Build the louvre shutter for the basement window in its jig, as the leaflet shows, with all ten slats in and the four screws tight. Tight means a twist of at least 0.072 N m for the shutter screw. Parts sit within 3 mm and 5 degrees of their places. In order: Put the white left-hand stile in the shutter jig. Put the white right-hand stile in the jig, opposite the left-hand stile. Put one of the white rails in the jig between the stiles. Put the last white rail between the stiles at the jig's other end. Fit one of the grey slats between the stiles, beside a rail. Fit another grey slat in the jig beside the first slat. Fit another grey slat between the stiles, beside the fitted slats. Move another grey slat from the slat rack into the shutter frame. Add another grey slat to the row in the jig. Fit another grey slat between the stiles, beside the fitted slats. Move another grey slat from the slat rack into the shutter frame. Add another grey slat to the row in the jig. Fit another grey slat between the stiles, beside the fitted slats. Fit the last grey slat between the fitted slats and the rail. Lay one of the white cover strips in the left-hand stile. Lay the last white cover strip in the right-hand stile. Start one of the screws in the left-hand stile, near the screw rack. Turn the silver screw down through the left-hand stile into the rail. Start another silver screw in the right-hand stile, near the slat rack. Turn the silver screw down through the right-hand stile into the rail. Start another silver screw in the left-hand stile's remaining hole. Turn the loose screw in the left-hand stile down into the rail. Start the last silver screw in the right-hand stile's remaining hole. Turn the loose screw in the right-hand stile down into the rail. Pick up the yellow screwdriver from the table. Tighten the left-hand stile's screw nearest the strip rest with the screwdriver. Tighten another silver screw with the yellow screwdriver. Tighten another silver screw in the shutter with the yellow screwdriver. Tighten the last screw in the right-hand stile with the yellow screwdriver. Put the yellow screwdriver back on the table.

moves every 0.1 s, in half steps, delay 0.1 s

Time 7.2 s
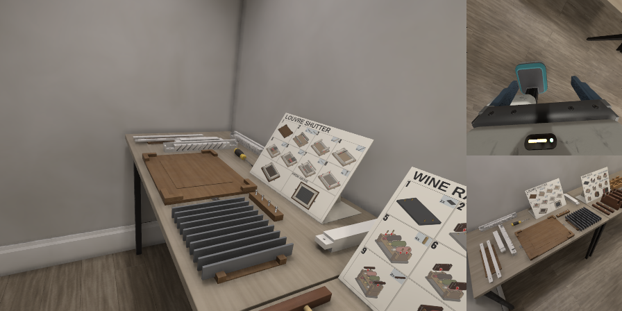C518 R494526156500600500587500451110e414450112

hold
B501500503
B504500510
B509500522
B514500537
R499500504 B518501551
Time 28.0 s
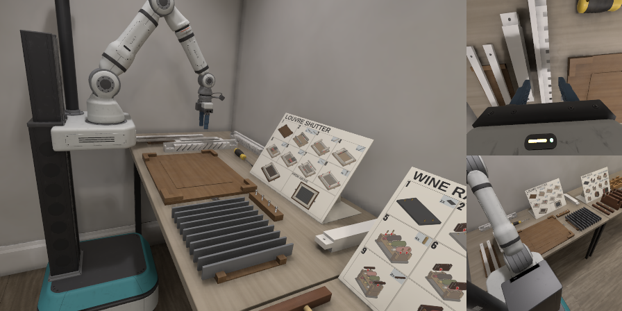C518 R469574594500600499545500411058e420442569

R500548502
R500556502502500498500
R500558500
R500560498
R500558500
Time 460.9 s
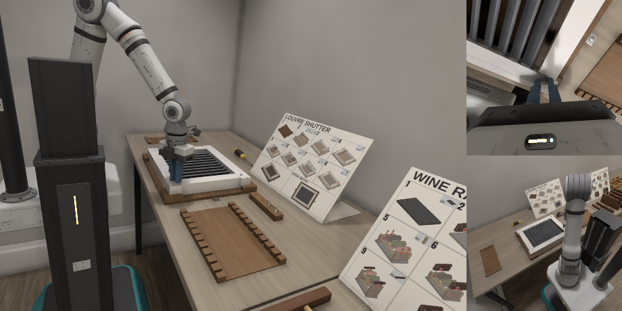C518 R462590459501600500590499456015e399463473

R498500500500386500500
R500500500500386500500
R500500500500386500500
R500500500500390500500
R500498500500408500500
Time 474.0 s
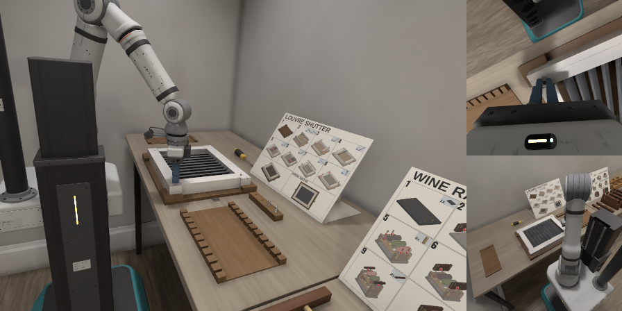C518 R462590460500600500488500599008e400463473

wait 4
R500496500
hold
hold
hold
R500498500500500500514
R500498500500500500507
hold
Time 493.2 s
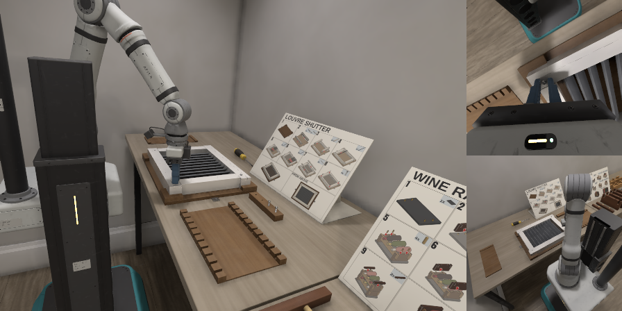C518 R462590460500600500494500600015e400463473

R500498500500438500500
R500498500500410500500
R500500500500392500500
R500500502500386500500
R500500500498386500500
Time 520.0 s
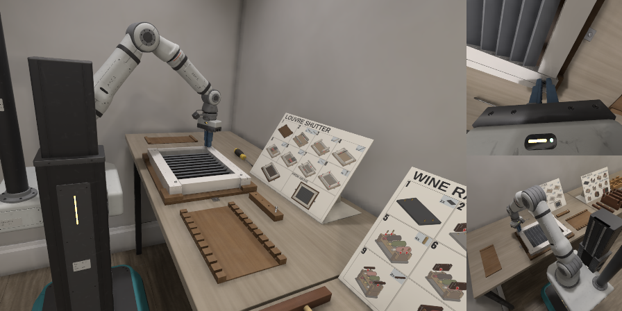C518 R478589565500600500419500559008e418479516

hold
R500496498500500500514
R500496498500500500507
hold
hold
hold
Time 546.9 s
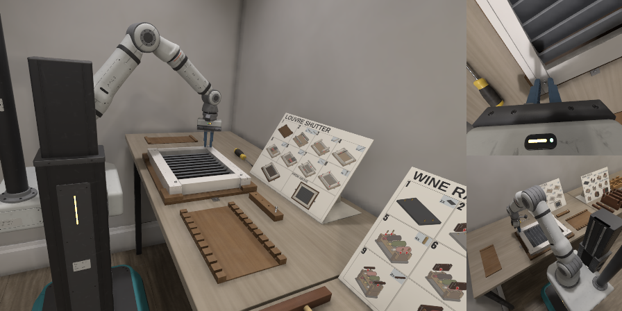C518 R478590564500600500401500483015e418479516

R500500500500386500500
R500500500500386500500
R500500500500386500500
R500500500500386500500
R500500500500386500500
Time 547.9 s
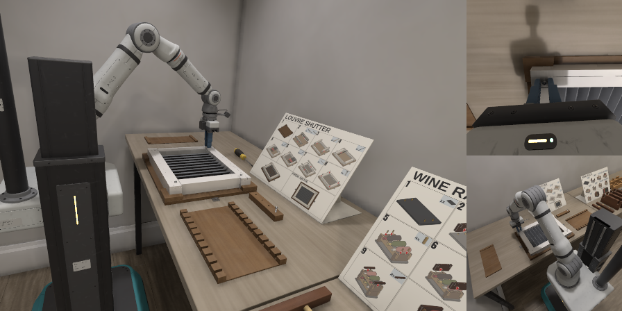C518 R479590563500600500560500420015e418479517

R500500500500386500500
R500502500500386500500
R500500500500386500500
R498500500500386500500
R498498500500384500500
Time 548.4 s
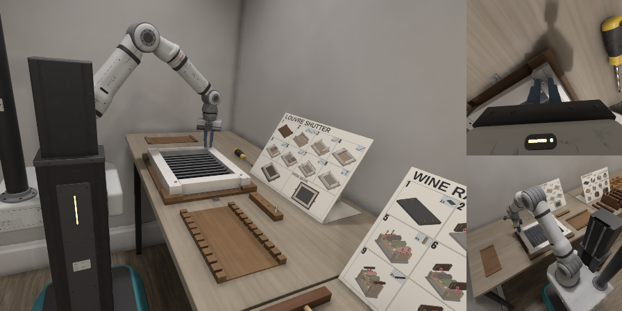C518 R479590564500600500600500509015e418479516

R500500500500384500500
R502500500500386500500
R500500498500386500500
R500498500500386500500
R500498500500386500500
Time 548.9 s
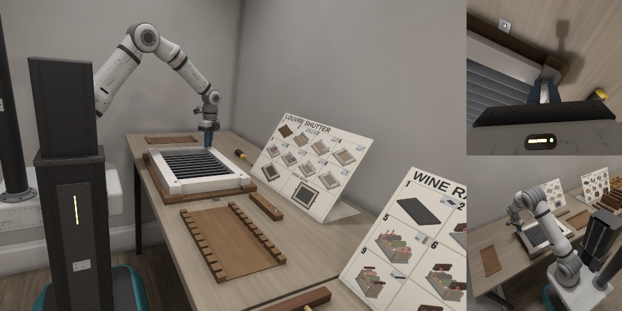C518 R479590564499600500544500590015e418479517

R500500500500396500500
R500500500500418500500
R500500500502446500500
R500500500502474500500
hold
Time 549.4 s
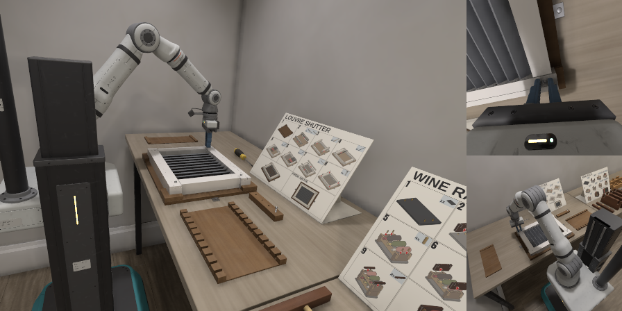C518 R479590565500600500465500594015e418479517

hold
R500500500500500500485
hold
hold
hold
hold
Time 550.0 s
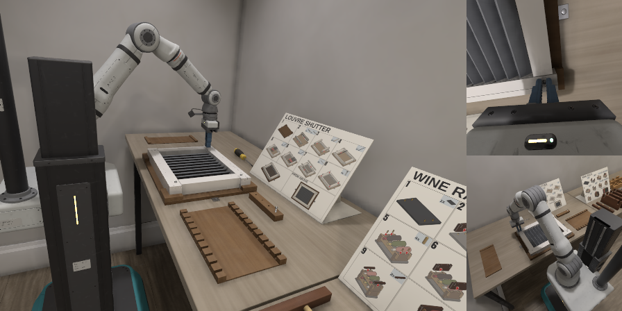C518 R479590565500600500462500593008e418479516

hold
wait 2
R500500500500524500500
R500500500500550500500
R500500500500578500500
R500500500498600500500
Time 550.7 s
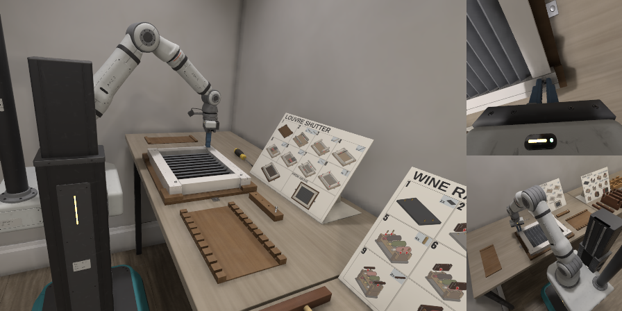C518 R479590565500600500485500599008e418479516

R500500500498612500500
R500500500500614500500
R500500500500614500500
R500500502500614500500
R500500502500614500500
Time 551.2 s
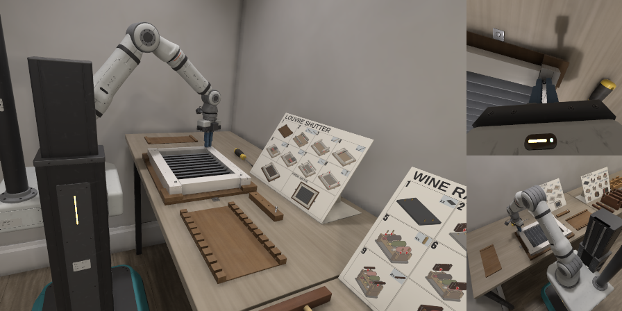C518 R479590564500600500575500567008e418479516

R500500502500614500500
R500500502500616500500
R500500502500616500500
R500500502500614500500
R502500502500614500500
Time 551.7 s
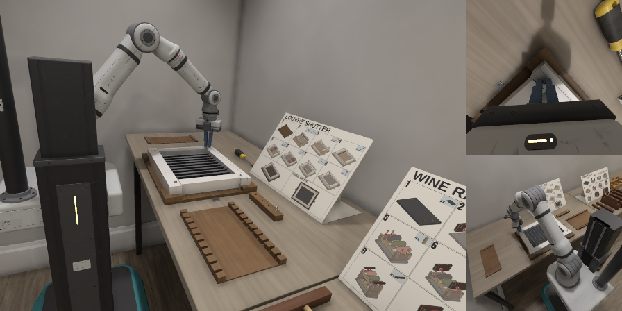C518 R479590563500600500596500471008e418479516

R502500502500614498500
R502500502500614498500
R502500502502614498500
R502500502502614500500
R502500502502614500500
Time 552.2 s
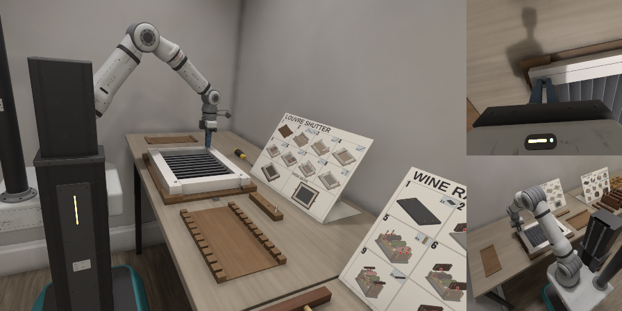C518 R478590563500600500525500403008e418479517

R502500502500614500500
R502500500500616498500
R502500500500616498500
R502500500500614500500
R502500500500614500500
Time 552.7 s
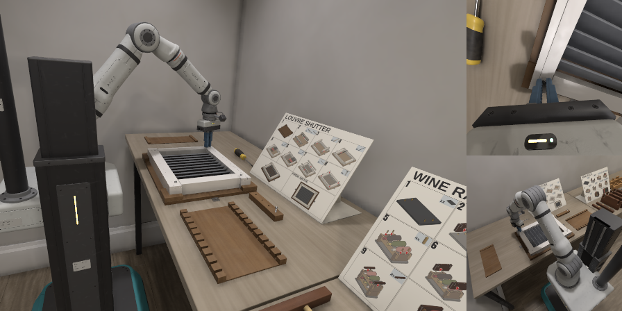C518 R478590564500600500430500428008e418479517

R502498500500614500500
R502498500500614498500
R502498500500614498500
R502498500500610498500
R502498500500592500500
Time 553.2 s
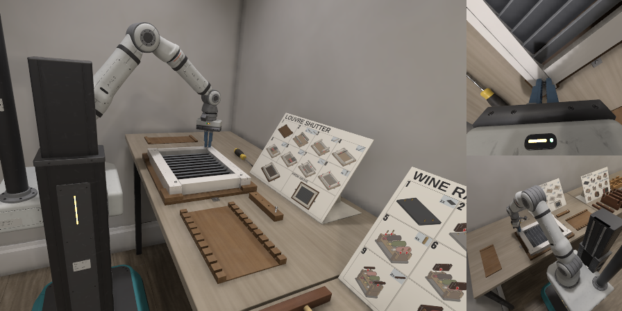C518 R478590564500600500402500522008e418479517

R500498500500568500500
R500498500500538500500
hold
hold
hold
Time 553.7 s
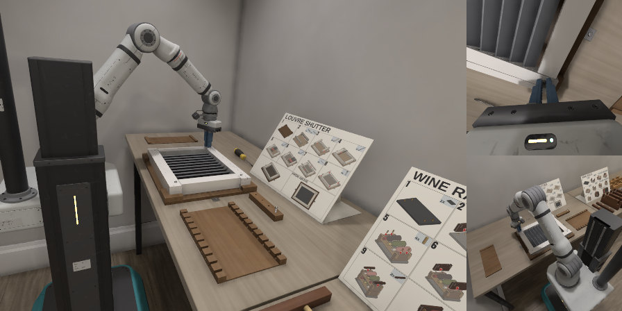C518 R478590565499600500420500560008e418479517

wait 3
R500496500
hold
hold
R500498500
R500498500500500500514
R500498500500500500507
hold
hold
R500500500500496500500
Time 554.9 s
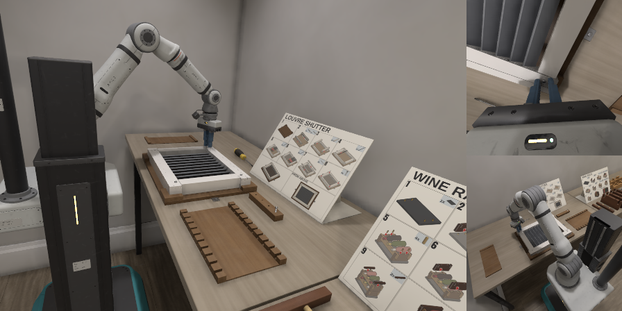C518 R478590565499600500419500559015e418479516

R500500500500478500500
R500500500500452500500
R500500500500422500500
R500500500500400500500
R500500500500390500500
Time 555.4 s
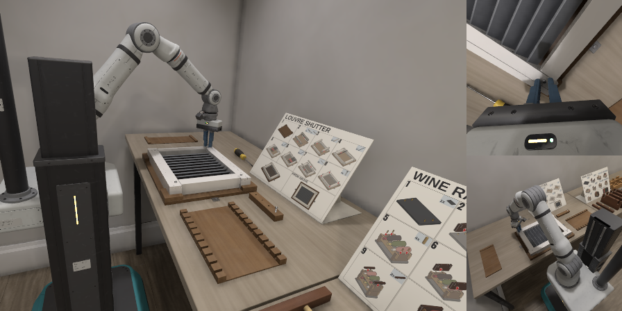C518 R478590564500600500405500531015e418479516

R500500500500386500500
R498500500500386500500
R498500500500386500500
R500500500500386500500
R502500500500386500500
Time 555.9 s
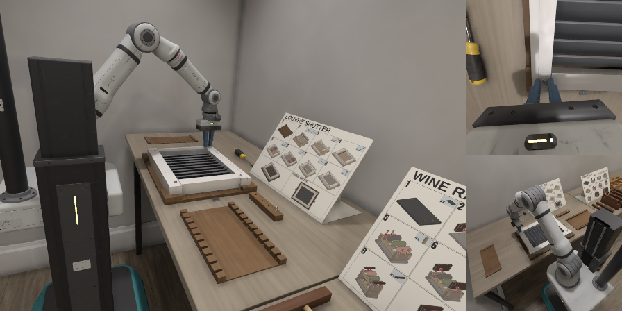C518 R478590564500600500423500436015e418479517

R502500498500386500500
R500500498500386500500
R500500500500384500500
R500500500500384500500
R500500500500386500500
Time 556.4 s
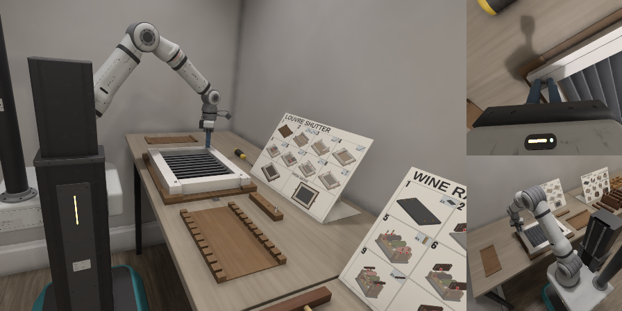C518 R478590563501600500515500401015e418479516

R500498500500386500500
R500498500498386500500
R500500500498386500500
R498500500500386500500
R500500500500386500500
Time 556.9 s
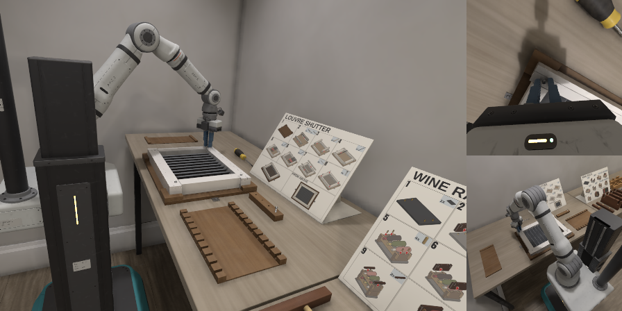C518 R479590563500600500592500461015e418479516

R500500500500386500500
R500500500500386500500
R500500500500386500500
R500498500500386500500
R500500500500386500500
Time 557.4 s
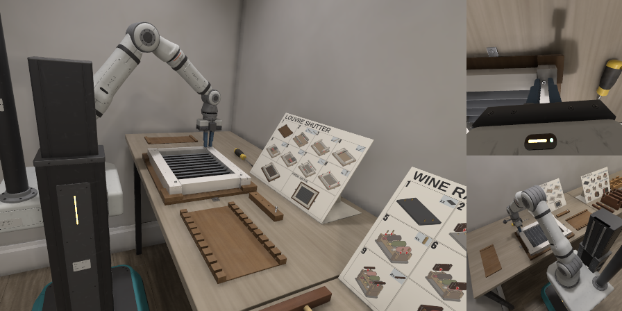C518 R479590564500600500581500558015e418479516

R500500500500386500500
R500500500500386500500
R500500500500388500500
R500500500500408500500
R500498500500432500500
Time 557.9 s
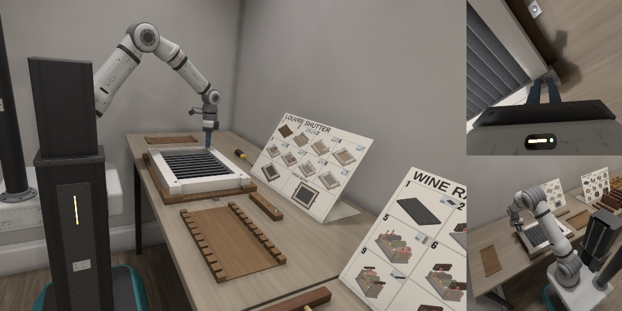C518 R479590565500600500503500600015e418479516

R500498500500464500500
hold
R500500500500498500500
R500500500500500500485
hold
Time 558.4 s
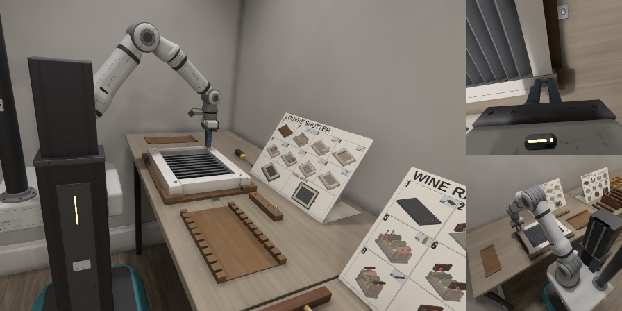C518 R479590565500600500463500593015e418479516

hold
hold
hold
hold
hold
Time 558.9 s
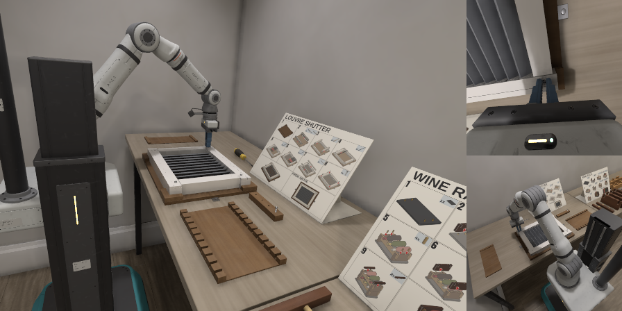C518 R479590565500600500463500593008e418479516

hold
R500502500
hold
hold
hold
R500500500500522500500
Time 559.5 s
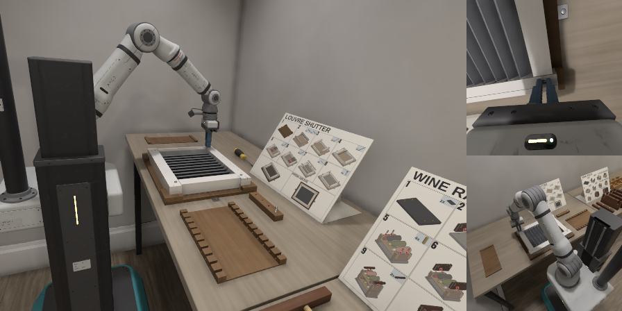C518 R479590565500600500463500593008e418479517

R500500500500548500500
R500500500500580500500
R500500500500600500500
R500500500500612500500
R500500502500614500500
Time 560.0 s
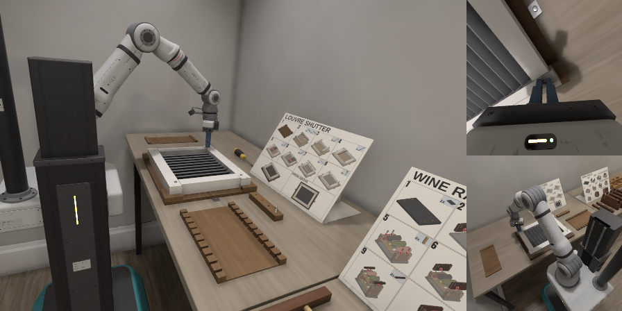C518 R479590564500600500513500599008e418479516

R500500502500614500500
R500500502500614500500
R500500502500614500500
R500500502500614500500
R500500502500614500500
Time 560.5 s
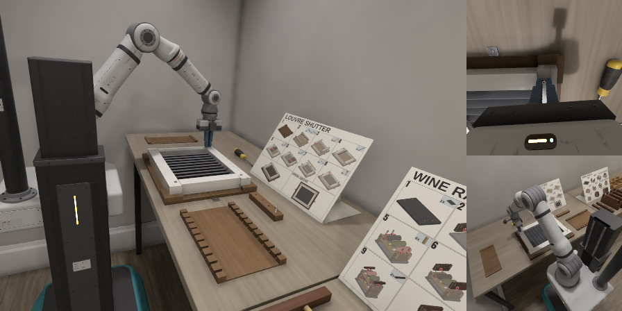C518 R479590564500600500591500541008e418479517

R500500500500614498500
R500500500500614498500
R500500500500614500500
R500500500500614500500
R500500500500610500500
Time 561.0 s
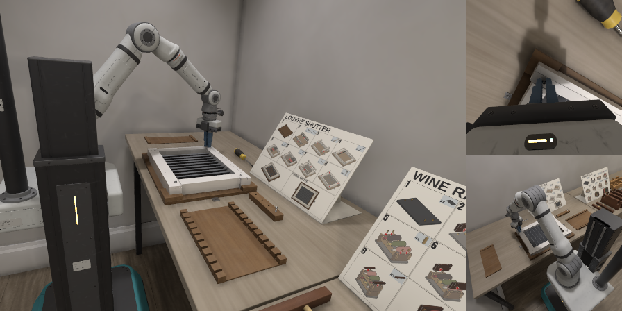C518 R479590563500600500583500444007e418479517

R500500500500584500500
R500500500502556500500
R500498500500542500500
R500498500500538500500
R500498500500538500500
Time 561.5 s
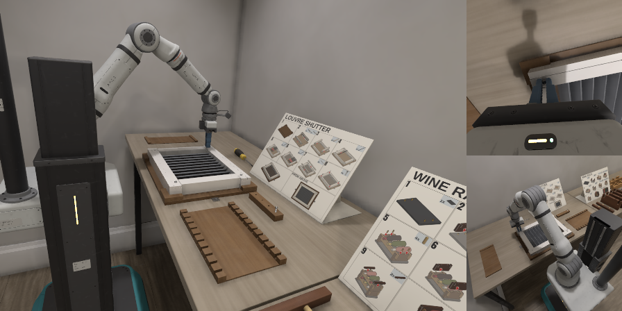C518 R478590563500600500528500404008e418479516

R500498500500538500500
R500498500500538500500
R500498500500536500500
R500498500500538500500
R500498500500538500500
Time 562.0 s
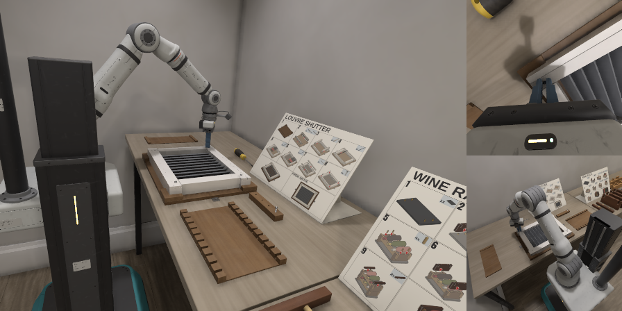C518 R478590563500600500495500400007e418479517

R500498500500538500500
R500498500500538500500
R500498500500538500500
R502498500502538498500
R502500500500536498500
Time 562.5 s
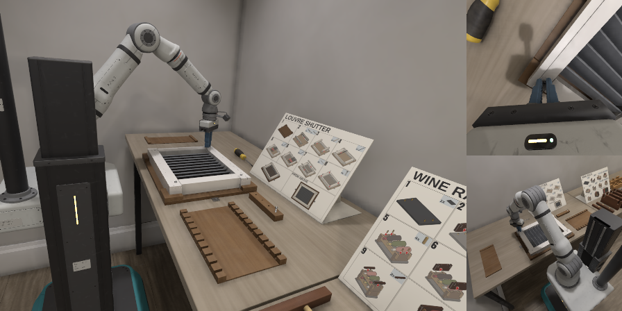C518 R478590563500600499461499408008e418479517

R500500500500536500500
R500500500500538500500
R500500502500544500500
R500500502500568500500
R500500502500594500500
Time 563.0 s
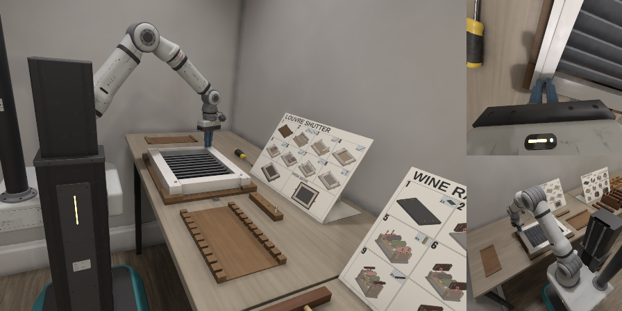C518 R478590563500600499432500427008e418479517

R500500500502610500500
R502500500502614500500
R502500500500614500500
R502500500498610500500
R502500502500592498500
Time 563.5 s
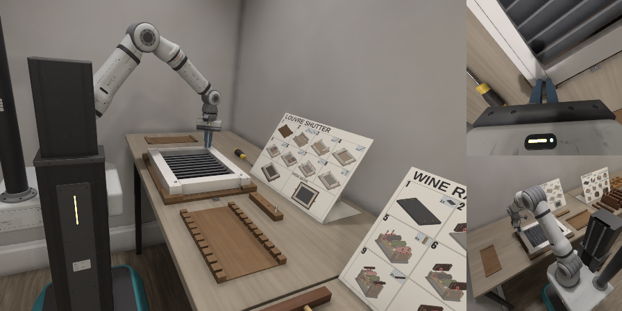C518 R478590564499600500401499511008e418479516

R502498500500568498500
R500498500500536498500
hold
R500498500500502500500
hold
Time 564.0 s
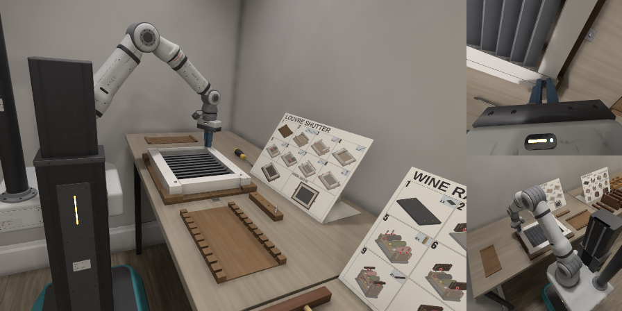C518 R478590565500600500419500558008e418479516

R500500498500500500514
R500500498500500500507
hold
hold
hold
